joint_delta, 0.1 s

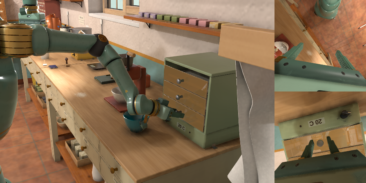R joints 87 28 137 88 157 78 29, 365 -732 965, 66 -65 -37, 70 71 0, 44. L joints 124 4 -101 85 -91 103 -136, 410 -39 1231, 0 0 -100, 0 100 0, 110. Torso joints 415. Camera -713 -860 1449, 90 26 -34, 28 -96 1

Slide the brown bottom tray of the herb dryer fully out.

R499500501499500500500460
